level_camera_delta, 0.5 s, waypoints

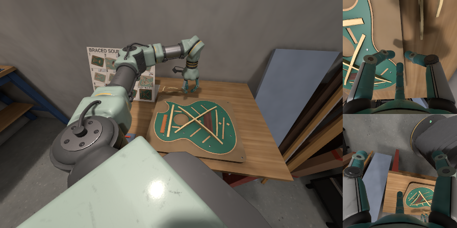R 429 309 -72, 0 100 0, -91 0 42, 142, tips 0 -82 147, 71 41 147, -71 41 147. L 104 443 567, 0 100 0, -28 1 96, 26, tips 0 21 146, 18 -11 147, -18 -11 147. Base. Head 45 50. Camera 529, 0 77 64, 100 0 0

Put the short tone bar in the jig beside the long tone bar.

R500500500499501500500i500500500 L428527568500531500499t500500500i500500500m500500500 B500500500
